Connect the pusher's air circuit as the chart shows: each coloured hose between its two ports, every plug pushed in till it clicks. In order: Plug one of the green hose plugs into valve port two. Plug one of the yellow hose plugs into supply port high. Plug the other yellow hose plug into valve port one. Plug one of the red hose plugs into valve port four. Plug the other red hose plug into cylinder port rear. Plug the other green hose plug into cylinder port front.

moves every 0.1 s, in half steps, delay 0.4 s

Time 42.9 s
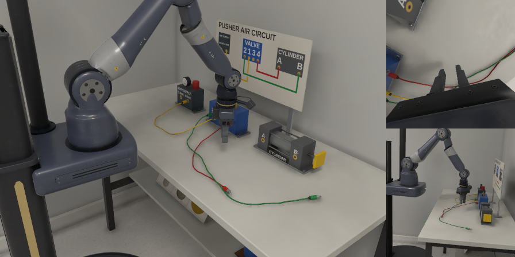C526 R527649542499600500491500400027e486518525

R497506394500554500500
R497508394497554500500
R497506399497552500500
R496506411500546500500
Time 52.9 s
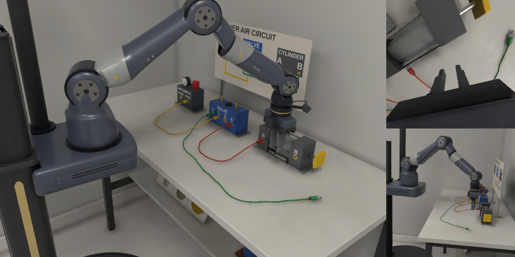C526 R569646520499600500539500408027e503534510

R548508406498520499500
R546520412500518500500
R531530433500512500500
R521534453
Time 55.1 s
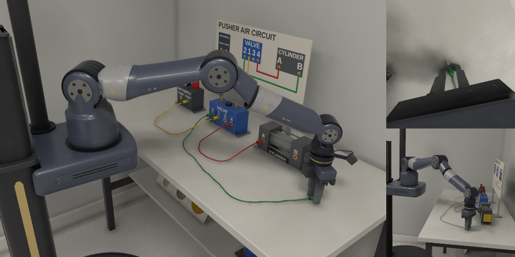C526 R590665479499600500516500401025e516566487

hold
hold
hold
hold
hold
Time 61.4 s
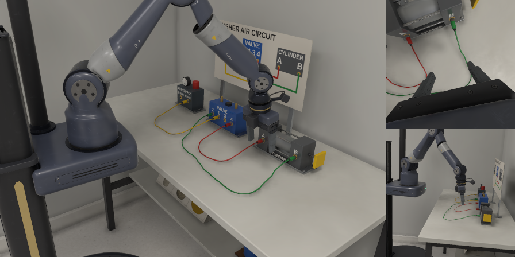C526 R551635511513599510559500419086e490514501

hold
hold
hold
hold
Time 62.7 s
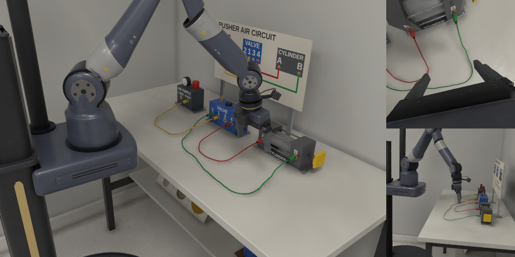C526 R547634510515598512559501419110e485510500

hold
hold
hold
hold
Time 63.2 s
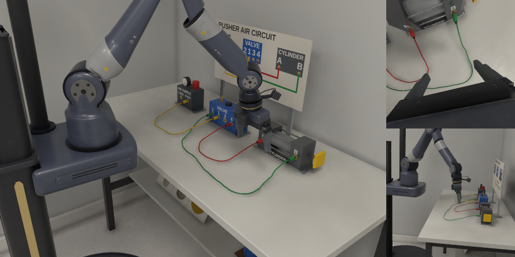C526 R547634510515598512559501419110e485510500

done
